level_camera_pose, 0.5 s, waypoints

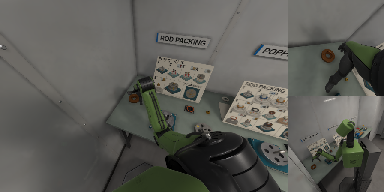R -40 504 441, 0 100 0, -30 0 95, 96, tips 15 -26 115, 21 119 116, 4 119 118, -13 119 114. Base. Head -26 49. Camera 641, 0 75 66, 100 0 0
R490626360500600500470500595096t500500500i500500500m500500500r500500500 B500500500 E500500

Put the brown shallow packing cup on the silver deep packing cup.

R478645381500600500464500593096t500503502i500494504m500495503r500495503
